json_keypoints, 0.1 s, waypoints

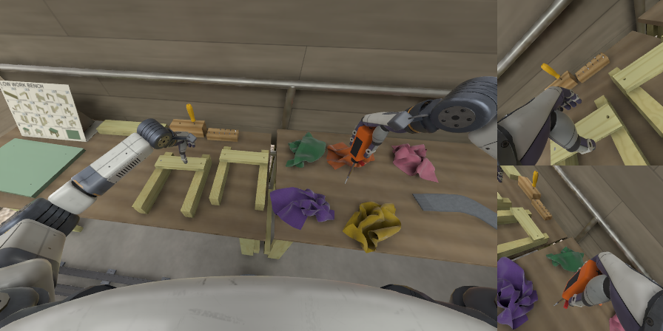R 478 -334 328, 0 0 -100, 97 25 0, 38, tips 12 16 128, 21 69 129, 2 68 125, -10 42 58, -22 41 53. L 613 258 152, 0 0 -100, -100 9 0, 78, tips 15 0 124, 21 -93 125, 4 -93 125, -12 -94 122, -27 -91 108. Base. Head 0 52. Camera 125 0 684, 62 0 -79, 0 -100 0
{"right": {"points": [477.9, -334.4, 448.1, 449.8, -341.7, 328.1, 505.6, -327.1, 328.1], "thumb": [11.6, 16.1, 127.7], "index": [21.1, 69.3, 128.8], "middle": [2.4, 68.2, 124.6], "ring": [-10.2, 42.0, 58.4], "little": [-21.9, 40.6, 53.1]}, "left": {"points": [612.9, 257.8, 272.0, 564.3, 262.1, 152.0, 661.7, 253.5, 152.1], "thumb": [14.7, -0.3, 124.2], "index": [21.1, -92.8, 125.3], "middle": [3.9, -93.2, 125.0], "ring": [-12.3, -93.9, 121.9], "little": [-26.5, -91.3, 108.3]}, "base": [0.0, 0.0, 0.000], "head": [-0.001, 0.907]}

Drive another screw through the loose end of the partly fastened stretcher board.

{"right": {"points": [477.5, -334.4, 449.5, 457.0, -339.1, 329.5, 498.1, -328.0, 329.6], "thumb": [12.4, 37.2, 125.8], "index": [21.0, 62.6, 127.8], "middle": [3.7, 52.9, 118.4], "ring": [-10.0, 42.3, 58.0], "little": [-21.7, 40.6, 53.0]}, "left": {"points": [612.0, 258.7, 251.0, 563.5, 263.3, 131.1, 660.5, 254.3, 131.0], "thumb": [15.0, -0.8, 124.2], "index": [21.1, -93.0, 125.2], "middle": [3.9, -93.7, 125.1], "ring": [-12.3, -93.7, 121.9], "little": [-27.4, -94.7, 106.7]}, "base": [0.2, 0.7, 0.001], "head": [-0.003, 0.907]}
